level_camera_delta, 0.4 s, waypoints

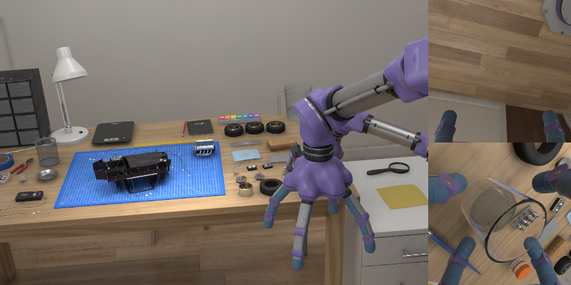R 264 949 1787, -42 86 29, -11 -37 92, 106, tips 0 -63 179, 63 0 179, 0 63 179, -63 0 179. L 172 690 1020, 0 100 0, 48 0 88, 195, tips 0 110 179, 110 0 179, 0 -110 179, -110 0 179. Camera 1010, -3 42 91, 100 6 0

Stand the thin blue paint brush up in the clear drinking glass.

R520414487500500500499t500500500i500500500m500500500r500500500 L500500500
